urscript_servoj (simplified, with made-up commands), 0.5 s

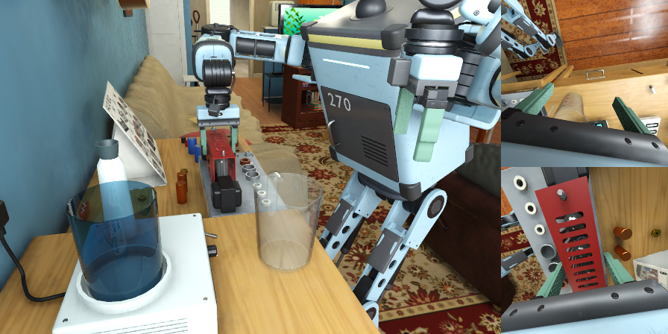R joints 120 39 -105 115 -88 79 -1, 432 -157 153, 0 0 -100, 97 -25 0, 70. L joints 128 79 -76 128 -68 111 -162, 326 364 332, 1 0 -100, 57 82 0, 110. Torso joints 449. Base. Camera 757 692 496, -41 -82 -40, -90 44 1
right: servoj([2.0914, 0.6860, -1.8241, 2.0099, -1.5367, 1.3764, -0.0162])
right: rq_move(93)
left: servoj([2.2269, 1.3843, -1.3217, 2.2341, -1.1898, 1.9380, -2.8230])
left: rq_move(0)
set_torso([0.449])
set_base([0.000, 0.000, 0.0000])

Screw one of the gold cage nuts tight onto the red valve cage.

right: servoj([2.1882, 0.7124, -1.7813, 2.0125, -1.4268, 1.4459, -0.0673])
left: servoj([2.2280, 1.3833, -1.3210, 2.2341, -1.1888, 1.9388, -2.8218])
set_base([0.000, 0.000, -0.0001])
